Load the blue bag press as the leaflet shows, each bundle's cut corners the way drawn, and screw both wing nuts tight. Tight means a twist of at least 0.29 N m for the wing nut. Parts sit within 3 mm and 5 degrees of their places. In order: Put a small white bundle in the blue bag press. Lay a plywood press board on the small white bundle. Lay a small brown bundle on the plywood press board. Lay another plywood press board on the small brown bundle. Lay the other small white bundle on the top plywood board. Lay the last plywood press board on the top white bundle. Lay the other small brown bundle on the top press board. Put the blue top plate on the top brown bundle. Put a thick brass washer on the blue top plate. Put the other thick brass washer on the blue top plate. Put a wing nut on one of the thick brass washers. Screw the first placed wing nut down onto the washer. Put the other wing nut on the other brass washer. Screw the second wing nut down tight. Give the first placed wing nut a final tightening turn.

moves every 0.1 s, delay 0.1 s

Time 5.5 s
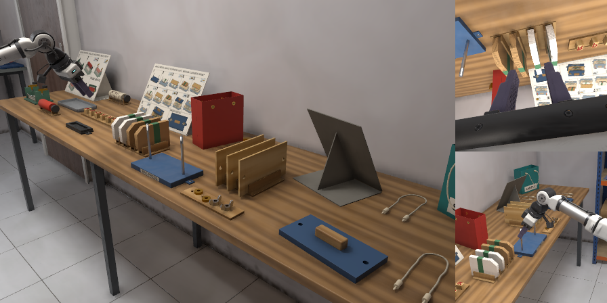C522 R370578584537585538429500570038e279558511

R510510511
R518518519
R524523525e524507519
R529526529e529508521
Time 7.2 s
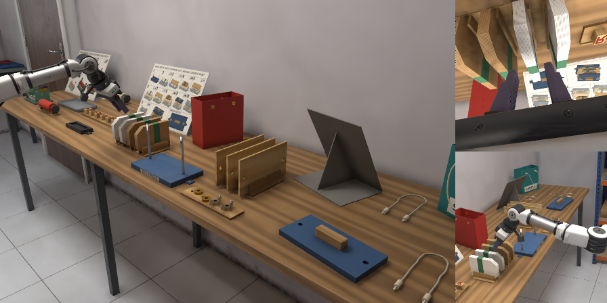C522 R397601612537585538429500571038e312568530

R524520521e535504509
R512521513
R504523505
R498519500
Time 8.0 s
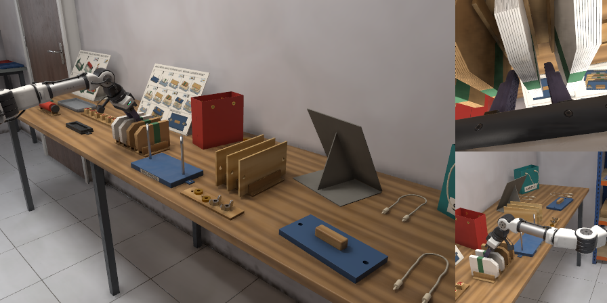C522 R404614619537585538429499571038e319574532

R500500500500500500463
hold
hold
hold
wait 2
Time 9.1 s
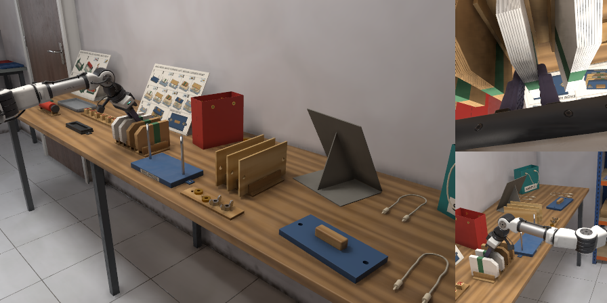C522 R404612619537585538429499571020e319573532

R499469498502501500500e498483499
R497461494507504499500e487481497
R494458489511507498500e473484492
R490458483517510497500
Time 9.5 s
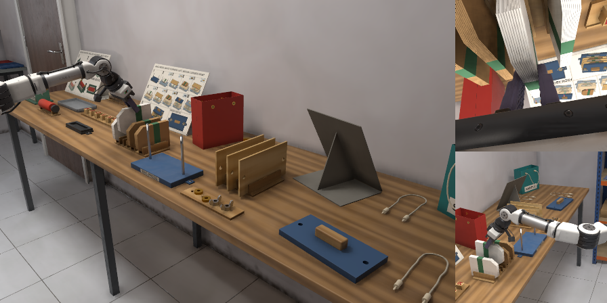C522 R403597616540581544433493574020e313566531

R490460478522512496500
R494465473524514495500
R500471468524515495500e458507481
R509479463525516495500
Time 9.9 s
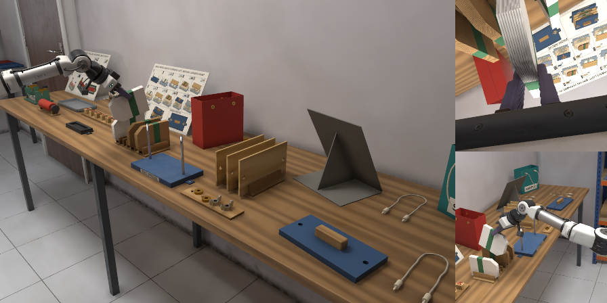C522 R401582605554560558448470580020e293567523

R517485459525516495500
R522490457525515496500
R525492456525515496500
R526493454525516496500
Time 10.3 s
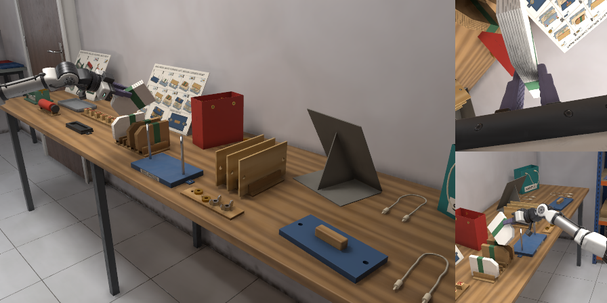C522 R410577586572534561463444574020e285577518

R526493453524516496500
R525493453524516495500
R525494452525516495500
R525494452525516496500
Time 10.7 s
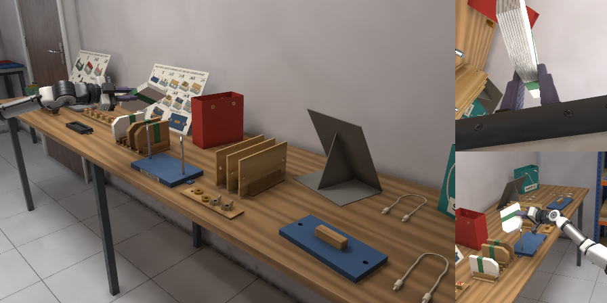C522 R421574565587508549475421556020e284593515

R525494451525516496500
R524495451525515496500
R522499453523514496500
R517507460520512498500
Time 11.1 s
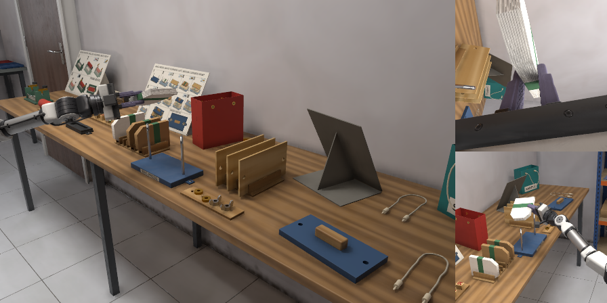C522 R431573544595489528480407530020e288603515

R512517468517509500500
R505529478513505503500
R499540487509501505500
R494547493506498506500
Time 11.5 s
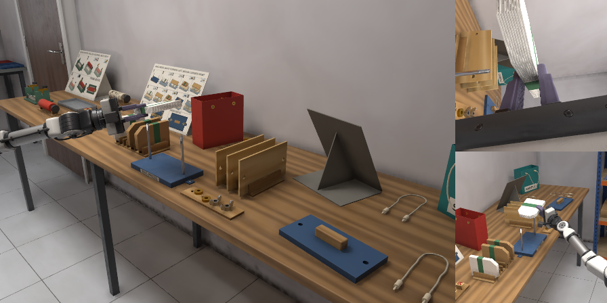C522 R433585534598488517486402512020e287608512

R493549495505498506500
R493550496504497506500
R493550497504497506500
R493545497504497506500
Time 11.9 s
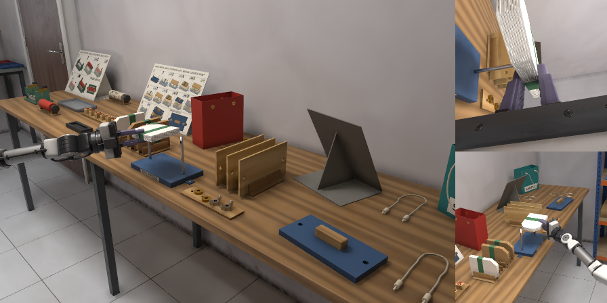C522 R430606532598495521494400505020e284618504

R494539497504498506500
R496528497503499504500
R498517498502499502500
R499508499
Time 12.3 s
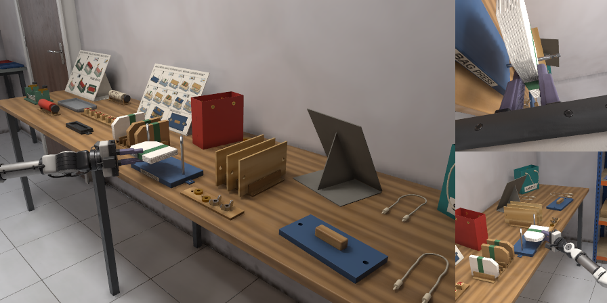C522 R428619531597499523499400500020e282622499

hold
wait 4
R500499501
hold
hold
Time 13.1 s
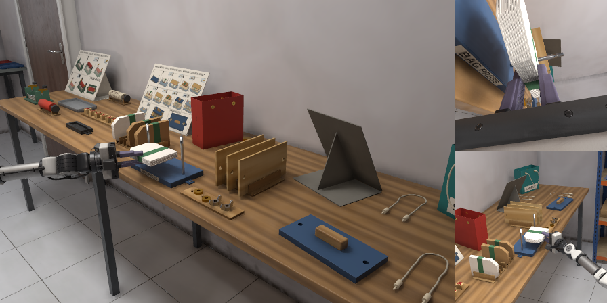C522 R428619531597500523500400500020e282622499

hold
R506508499500501501500
R512516499500502501500
R511523499
R506525499
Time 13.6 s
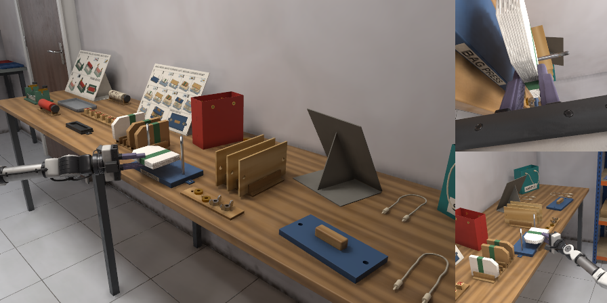C522 R431624531598501521501400500020e286625499

R500521500
R497513501
R497506500
R499502500500500500514
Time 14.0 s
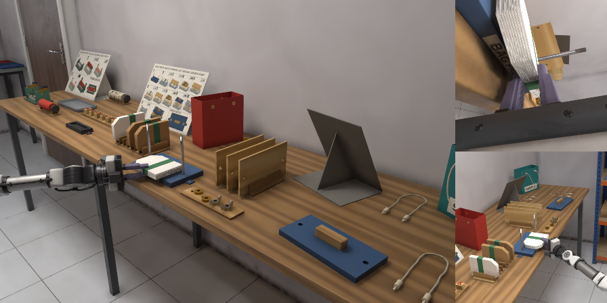C522 R431631531598501521501400500020e286629496

R500500500500500500511
hold
hold
hold
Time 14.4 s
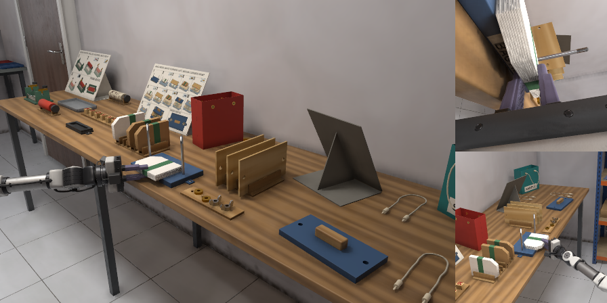C522 R431632531598501521501400500029e286629496

hold
R500500500500499501500
R496501497499497502500
R492501494498494504500
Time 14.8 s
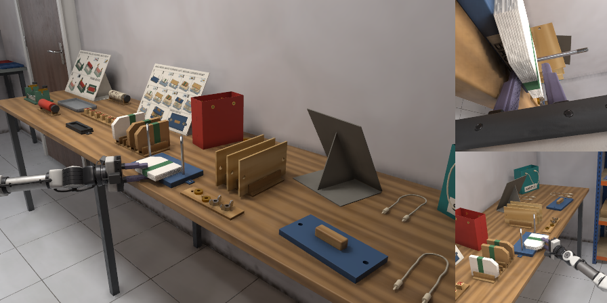C522 R431632530597502523502400501031e285629496

R488500491496489507500
R487499490495484510506
R492496494494480512500
R498492499493478514500
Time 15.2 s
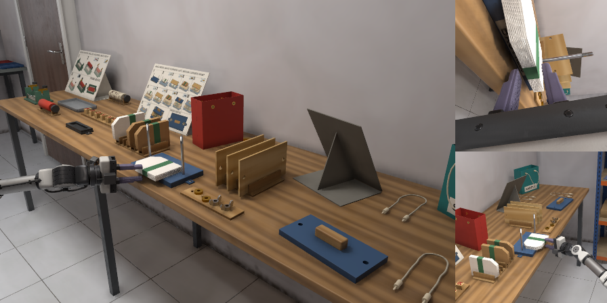C522 R426631527589517543514401509037e285631492

R502490501492478514500
R502491502493479513500
R503494503495485510500
R505497504497491506500
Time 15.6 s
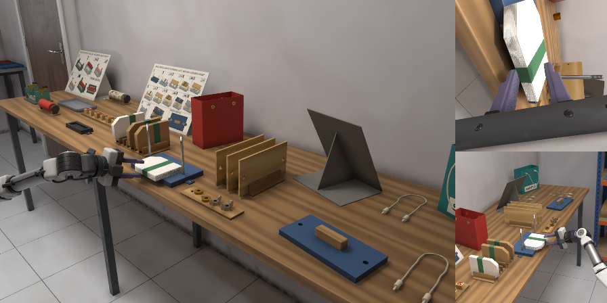C522 R427627528569536563527407524037e302637499

R508498508
R510499510
R509500509
R507500506499500500500
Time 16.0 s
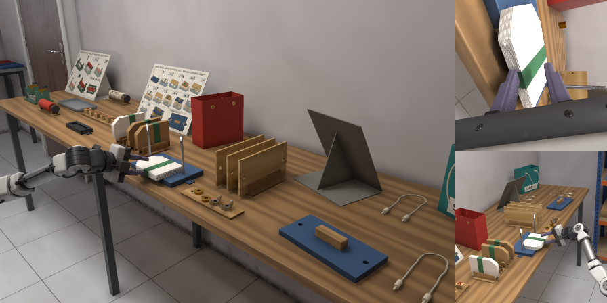C522 R430626532566538565528407526037e308637502

R504500503
hold
hold
hold
R502500503
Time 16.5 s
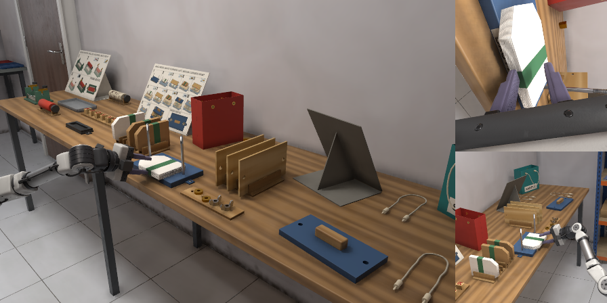C522 R431626532566538565528408526037e309637503

R505500506
R508500509
R510500510
R509500509
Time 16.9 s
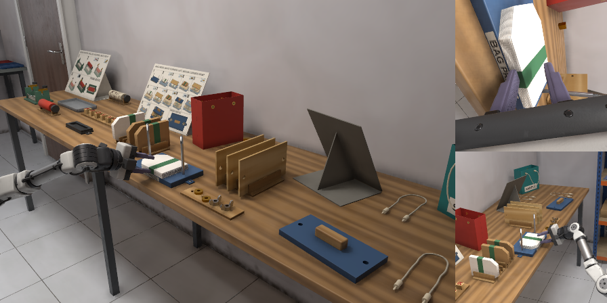C522 R434626536566538565528408526037e312637505

R506500507
R503500504
hold
hold
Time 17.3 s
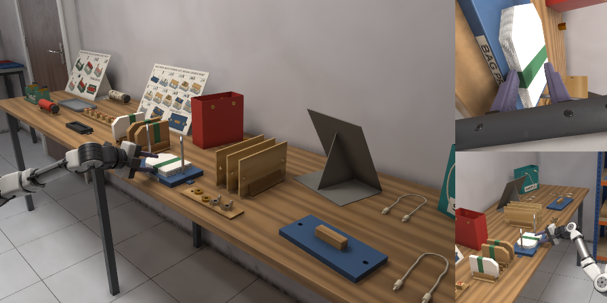C522 R436626538566538565528408526037e313636506

R498497498
R497493495498499500488
R499486491494498500500
R504479488488496500500
R511471486481494500500
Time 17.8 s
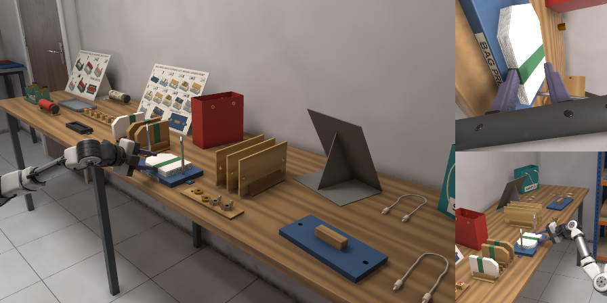C522 R436621534564544563526410536037e318635509

R516466485476492500500
R520463484473491500500
R522462484473490499500
R522464482475488496500
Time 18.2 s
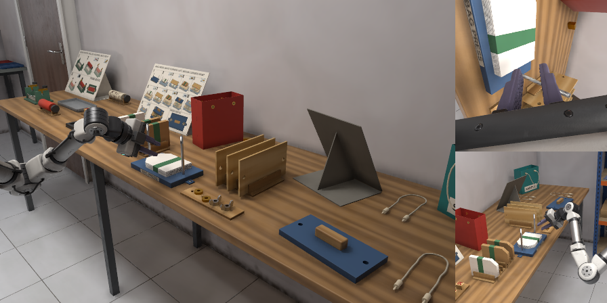C522 R443607529557563552520427565025e344625518

R521468480478485494500e546469510
R520474478482481491500e533464512
R519478477486478489500e526461512
R518481476488476488500e525461509
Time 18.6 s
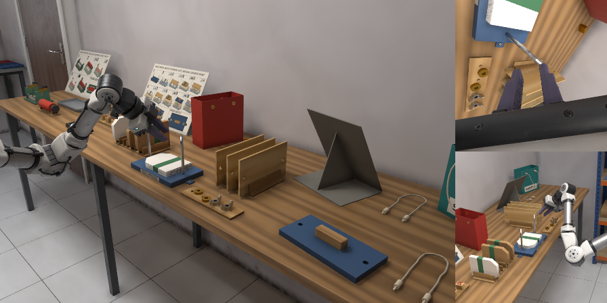C522 R452594520553572545494450586025e360611523

R519482476489475488500e527458506
R520486476488475489500e527459503
R523491479487476489500e527462499
R529500484486478491500e525471496
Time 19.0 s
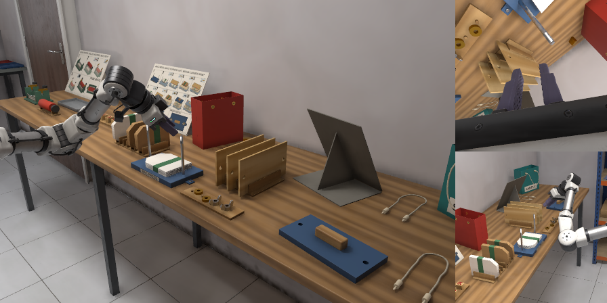C522 R460587510548571551456469584025e372594525

R534509490485482493500e524476493
R537517495484486496500e518480494
R536520499485490497500e514480495
R528516501489493498500e509490496
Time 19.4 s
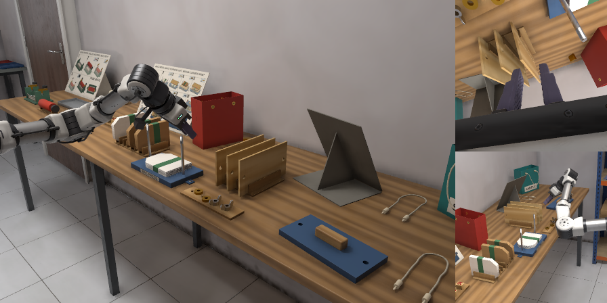C522 R475592506542578546434492574025e381584522

R518511501493496498500e507500496
R508506500e503502498
R502502501
hold
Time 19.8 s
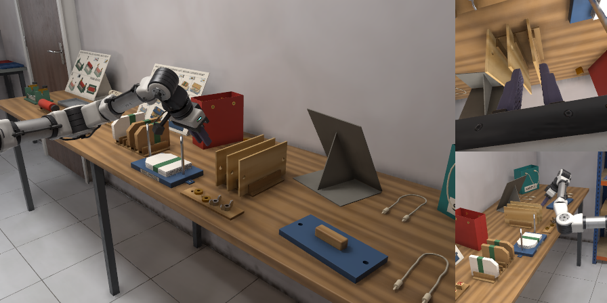C522 R481596506541581542429499571025e383583521

hold
R514505516498500502500
R527511531496499503500
R528518533496499503500
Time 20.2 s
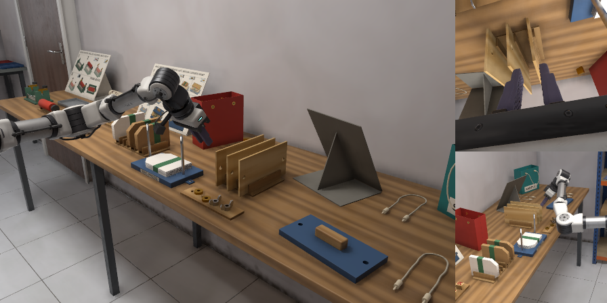C522 R485597511539583540429499571025e385583519

R522521525498500502500
R514522515e504504497
R507523506501500499500
R500519499
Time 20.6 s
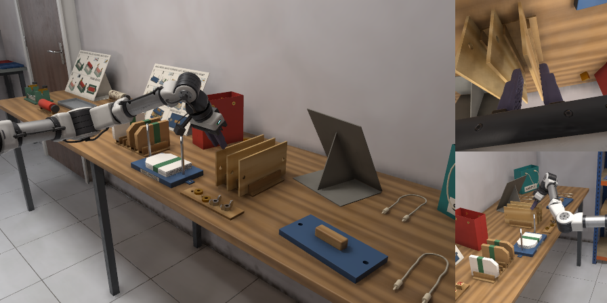C522 R493606520537585538429499570025e387586518

R496514496
R497508496
hold
hold
